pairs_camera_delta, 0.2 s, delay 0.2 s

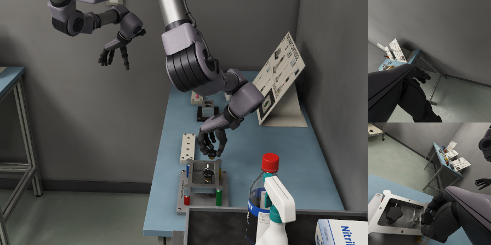R 87 90 1429, 1 88 48, -90 -20 39, 25, tips 15 27 124, 22 66 126, 5 66 126, -12 59 121, -31 60 110. L -294 -254 2023, -2 92 39, 81 25 -53, 96, tips 15 12 123, 26 -105 124, 5 -106 125, -16 -106 122, -40 -102 103. Base. Camera 898, 0 -88 -48

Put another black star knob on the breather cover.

R: position x=-10 y=+11 z=-3 rotation rx=-0.1 ry=-3.0 rz=-1.0 grip=-15 thumb thumb_x=+2 thumb_y=+16 thumb_z=-4 index index_x=-1 index_y=-11 index_z=-3 middle middle_x=+0 middle_y=-5 middle_z=-2 ring ring_x=+0 ring_y=+0 ring_z=+0 little little_x=+0 little_y=+0 little_z=+0 | L: position x=+0 y=+0 z=+0 rotation rx=+0.1 ry=+0.0 rz=+0.0 | base forward=+0 left=+0 turn_left=+0.0
